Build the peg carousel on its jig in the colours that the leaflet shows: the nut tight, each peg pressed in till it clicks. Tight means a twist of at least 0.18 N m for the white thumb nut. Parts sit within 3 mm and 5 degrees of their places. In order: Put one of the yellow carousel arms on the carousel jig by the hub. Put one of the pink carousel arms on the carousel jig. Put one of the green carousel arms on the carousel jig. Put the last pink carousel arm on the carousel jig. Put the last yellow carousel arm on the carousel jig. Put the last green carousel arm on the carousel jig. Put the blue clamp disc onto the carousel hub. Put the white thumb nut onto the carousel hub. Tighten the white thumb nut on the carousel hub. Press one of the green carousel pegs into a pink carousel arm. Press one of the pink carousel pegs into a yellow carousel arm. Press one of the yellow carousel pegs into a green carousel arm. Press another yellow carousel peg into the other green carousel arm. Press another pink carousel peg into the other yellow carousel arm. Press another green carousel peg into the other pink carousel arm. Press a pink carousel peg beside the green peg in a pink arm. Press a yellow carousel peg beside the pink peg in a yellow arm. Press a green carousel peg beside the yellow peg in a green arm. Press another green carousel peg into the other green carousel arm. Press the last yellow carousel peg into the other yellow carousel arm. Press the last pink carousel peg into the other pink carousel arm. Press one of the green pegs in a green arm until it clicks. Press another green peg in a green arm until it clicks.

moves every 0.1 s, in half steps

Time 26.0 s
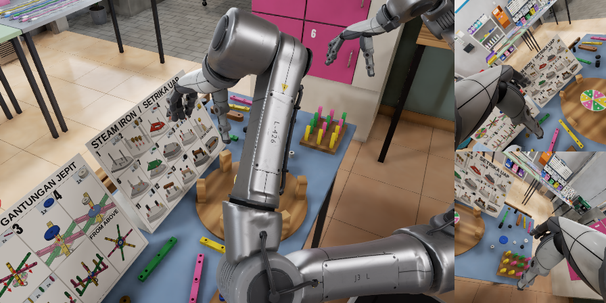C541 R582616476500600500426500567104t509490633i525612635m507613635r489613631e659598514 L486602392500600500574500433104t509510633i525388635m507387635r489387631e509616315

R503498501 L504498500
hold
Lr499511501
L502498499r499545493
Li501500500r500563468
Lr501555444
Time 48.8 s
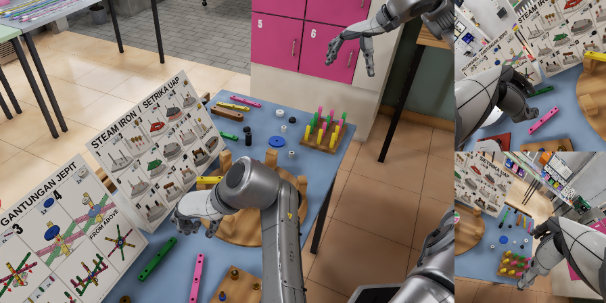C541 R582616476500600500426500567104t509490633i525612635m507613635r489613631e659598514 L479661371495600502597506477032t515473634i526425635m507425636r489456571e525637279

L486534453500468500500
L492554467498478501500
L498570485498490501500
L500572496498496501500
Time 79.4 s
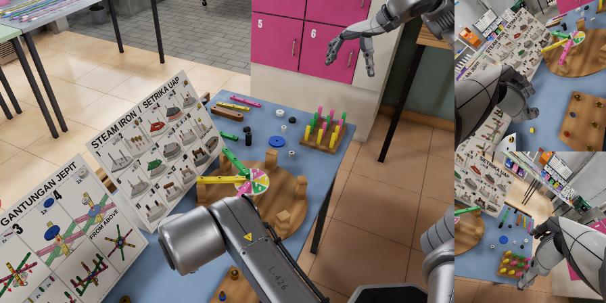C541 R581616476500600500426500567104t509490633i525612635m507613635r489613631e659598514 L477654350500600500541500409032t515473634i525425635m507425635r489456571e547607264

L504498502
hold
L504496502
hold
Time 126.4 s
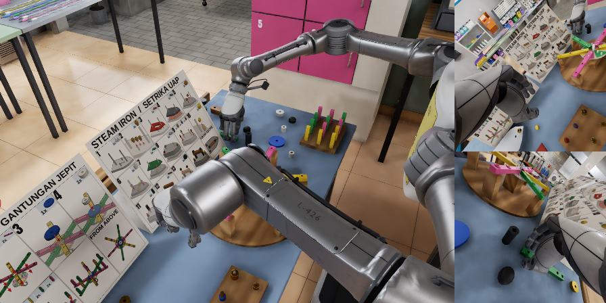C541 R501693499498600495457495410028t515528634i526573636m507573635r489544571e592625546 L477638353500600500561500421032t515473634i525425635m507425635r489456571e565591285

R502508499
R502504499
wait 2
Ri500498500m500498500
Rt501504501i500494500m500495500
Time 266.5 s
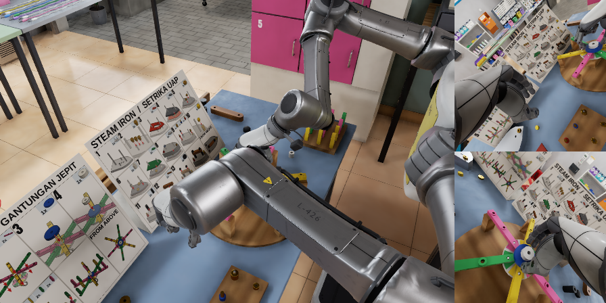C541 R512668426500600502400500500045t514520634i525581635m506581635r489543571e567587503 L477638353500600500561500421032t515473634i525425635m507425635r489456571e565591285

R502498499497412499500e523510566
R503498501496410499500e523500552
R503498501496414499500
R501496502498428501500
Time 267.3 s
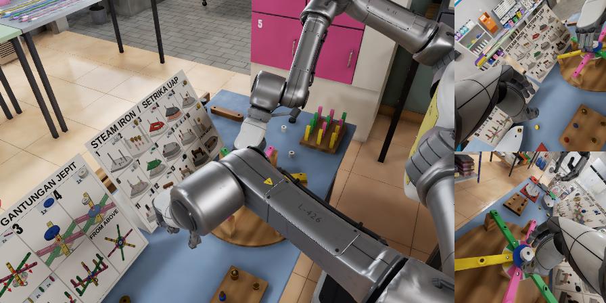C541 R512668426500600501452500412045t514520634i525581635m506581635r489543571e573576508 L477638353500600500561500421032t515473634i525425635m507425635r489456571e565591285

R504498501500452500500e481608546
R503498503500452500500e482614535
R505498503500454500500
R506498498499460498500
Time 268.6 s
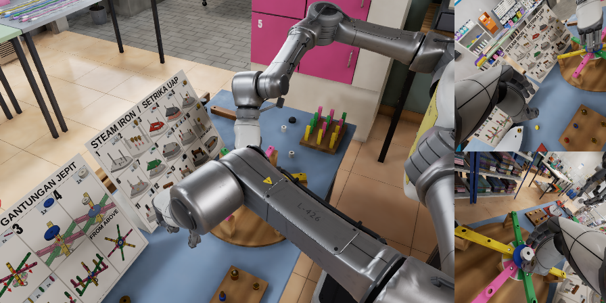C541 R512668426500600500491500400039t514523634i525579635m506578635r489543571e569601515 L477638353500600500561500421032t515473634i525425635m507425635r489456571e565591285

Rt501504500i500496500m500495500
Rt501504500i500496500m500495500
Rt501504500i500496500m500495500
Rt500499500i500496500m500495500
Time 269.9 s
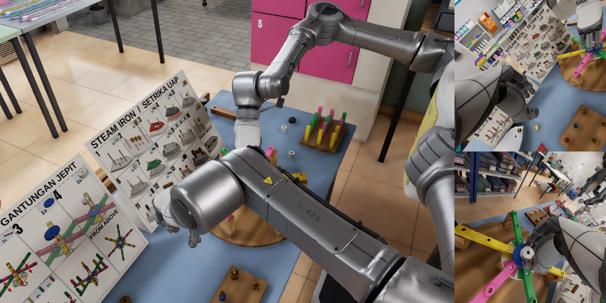C541 R512668426500600500491500400024t515528634i526569635m507568635r489544568e569601515 L477638353500600500561500421032t515473634i525425635m507425635r489456571e565591285

Rt501515496m500492497r500500497
Rt501515496r500500497
Rt501515496r500500497
Rt501515496r500501497
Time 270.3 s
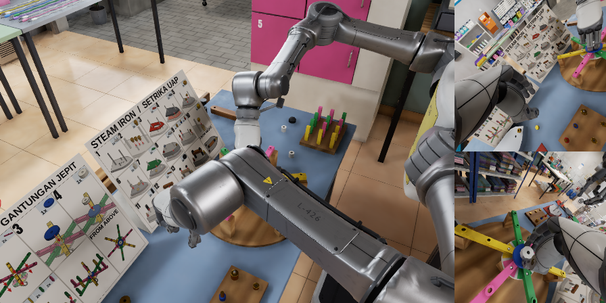C541 R512668426500600500491500400023t515528634i526569635m507568635r489544564e569601515 L477638353500600500561500421032t515473634i525425635m507425635r489456571e565591285

R503498501500502500500t501515496r500501497
R503498501500506500500t501515496
R503498501500512500500t501514496r500501498
R503498501500520500500t501514496
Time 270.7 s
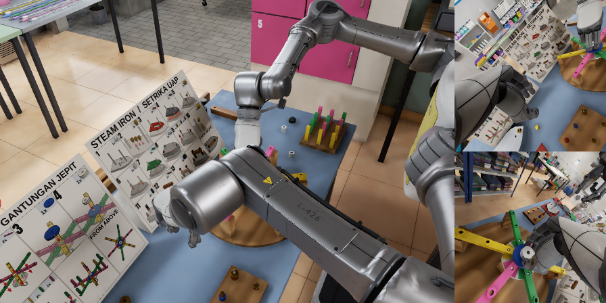C541 R512668426500600500484500401023t515528634i526569635m507567635r489545561e569600516 L477638353500600500561500421032t515473634i525425635m507425635r489456571e565591285

R503498501500526500500t501514497r500501499
R503498501500528500500t501515496r500501499e506460494
R503500501501528502500t501515496i498492497
R503500501501526502500t501515496
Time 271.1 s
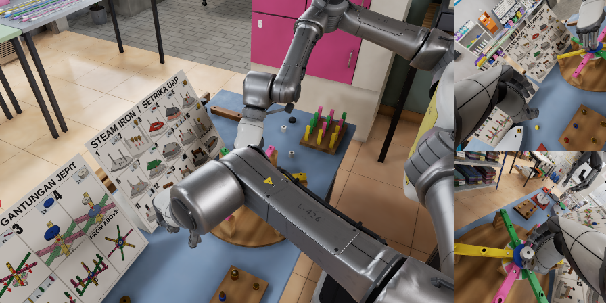C541 R512668426500600500464500407023t515528634i526569635m507567635r489546560e571591515 L477638353500600500561500421032t515473634i525425635m507425635r489456571e565592285

R501500502500526500500t501515496
R501500502500528500500t501516496i499492498
R501500502501526502500t501516496
R501500502500520500500t501518496i499491498m499492497
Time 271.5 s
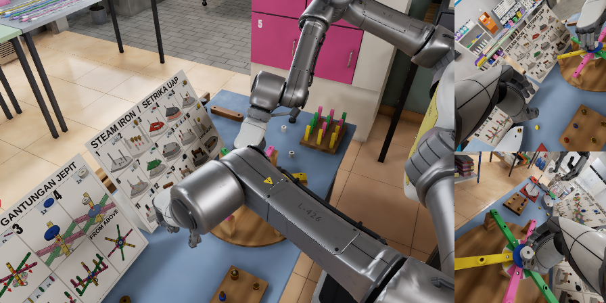C541 R512668426500600500446500416023t515528634i526569635m507567635r489546560e573582512 L477638353500600500561500421032t515473634i525425635m507425635r489456571e565591285

R503500501500514500500t501520494i498490497m499491496e499490492
Rt501522494i498489497
Rt501522493m500491496
Rt501522494
Rt501521494i498489496
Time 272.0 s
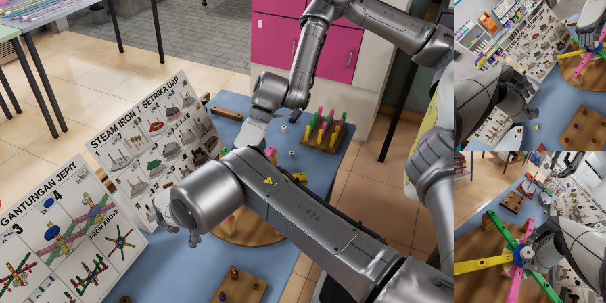C541 R512668426500600500443500418022t515529634i526568635m506566634r489546560e573580512 L477638353500600500561500421032t515473634i525425635m507425635r489456571e565591285

R503498501500502500500t501521494
R503498501500508500500t501521493
R503500501500514500500t501521494m500492497
R503498501500520500500t500515496i498492498m500495498
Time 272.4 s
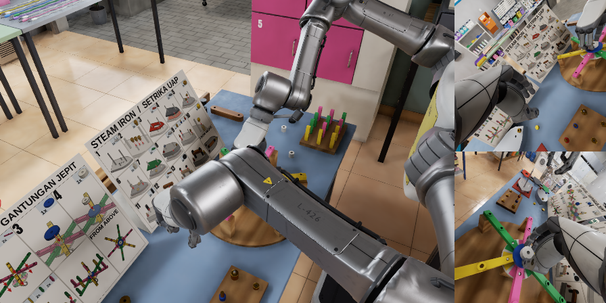C541 R512668426500600500437501423022t515529634i526568635m507566634r489546560e573581512 L477638353500600500561500421032t515473634i525425635m507425635r489456571e565591285

R503498501500524500500t500515496m500494498
R502500499501526502500t500514497
R500498500501528502500t500515497
R501498502498528501500t500517495
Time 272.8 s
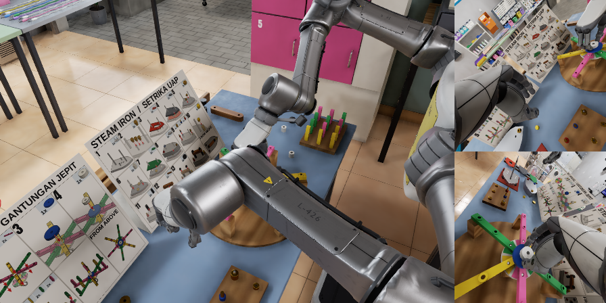C541 R512668426500600500422500438023t515528634i526568635m507566635r489546560e572585514 L477638353500600500561500421032t515473634i525425635m507425635r489456571e565591285

R503500501498528501500t500516496
R503500501500526500500t501519495i498491497m500493497
R503498501500524500500t501521494i498490496m499492496e493504490
R503498501501520502500t501522493i498489496
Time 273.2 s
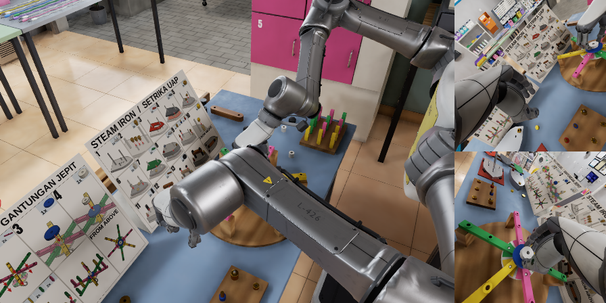C541 R512668427500600500411500454022t515528634i526568635m506566634r489546560e572588515 L477638353500600500561500421032t515473634i525425635m507425635r489456571e565591285

R503498501501514502500t501518495i498492497m500494497
Rt500516496i499493498m500495498
R501498502500502500500t500518495i498491497m500494497
Rt501520494i498490497m500492497
Rt501522494i498489497
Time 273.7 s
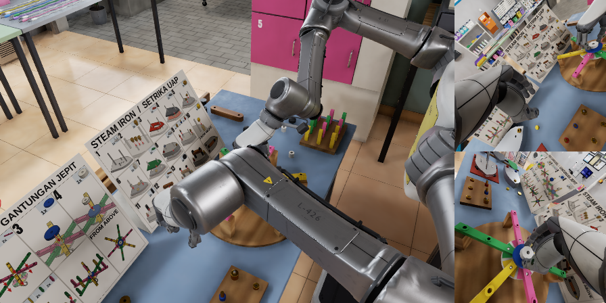C541 R512668427500600500409500458022t515528634i526568635m507566634r489546560e571589514 L477638353500600500561500421032t515473634i525425635m507425635r489456571e565591285

R503498501500502500500t501522494
R502498499500506500500t501522494
R502498499500512500500t501521494
R502498499500520500500t501520494i498490497
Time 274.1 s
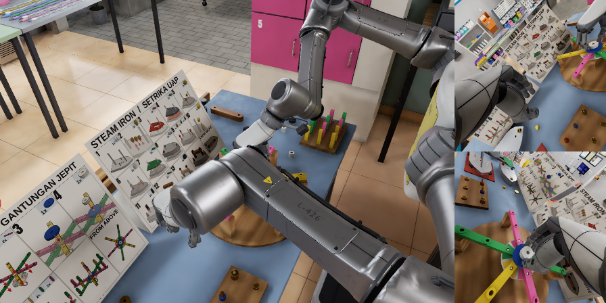C541 R512668427500600500407500464022t515528634i526568635m507566634r489546560e571589514 L477638353500600500561500421032t515473634i525425635m507425635r489456571e565591285

R502500499501526502500t501522493m499492496
R502498499501526502500t501522493
R503498501500526500500t501522494
R503498501502528499500t501522494e492494475
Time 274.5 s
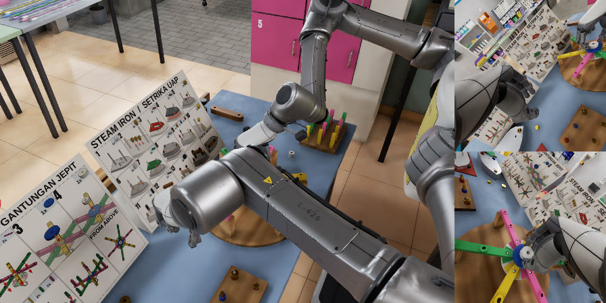C541 R512668427500600500401500484022t515528634i526568635m507565634r489546560e569590511 L477638353500600500561500421032t515473634i525425635m507425635r489456571e565591285

R503498501502528499500t501522494e492492473
R503498501500526500500t501522494e490496476
R503498501501526502500t501522494
R503500501501528502500t501522493
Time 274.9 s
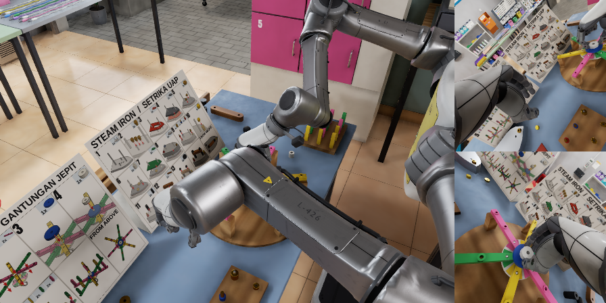C541 R512668427500600500400500501022t515528634i526568635m507565634r489546560e568589506 L477638353500600500561500421032t515473634i525425635m507425635r489456571e565590285

R500498500500526500500t501522493
R500498500500520500500t501522493m500493497
R502498499500514500500t501522493
Rt501522493
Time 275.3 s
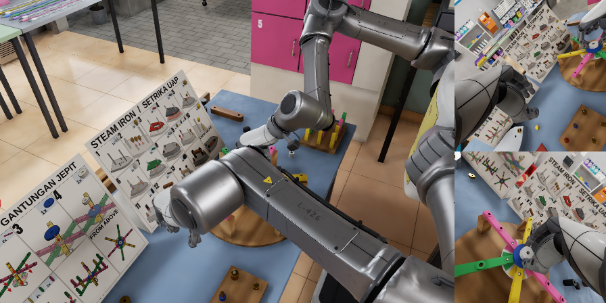C541 R512668427500600500401500517022t515528634i526568635m507565634r489546560e566589503 L477638353500600500561500421032t515473634i525425635m507425635r489456571e565591285

Rt500522494
Rt500522494
Rt500522494
R500498500500502500500t500522493
R500498500500506500500t500523493
R501498502501512502500t500523493
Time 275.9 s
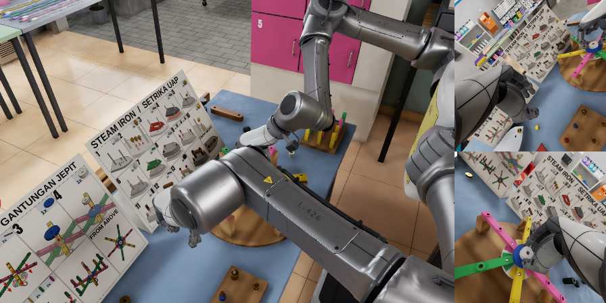C541 R512668427500600500402500520022t515528634i526567635m507565634r489546560e566589502 L477638353500600500561500421032t515473634i525425635m507425635r489456571e565591285

R501498502501516502500t500523493
R500498500500520500500t500523493
R500498500500522500500t500523493e493496473
R500498500500522500500t500523493
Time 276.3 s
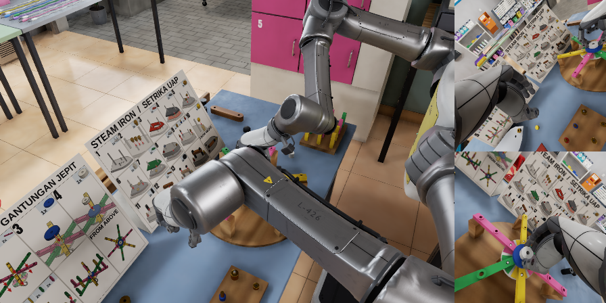C541 R512668427500600500406500534022t515528634i526567635m507565634r489546560e565588499 L477638353500600500561500421032t515473634i525425635m507425635r489456571e565591285

R500500500502520499500t500523493
R500500500500520500500t500523493
R500500500500516500500t500523493
R500500500500512500500t500523493
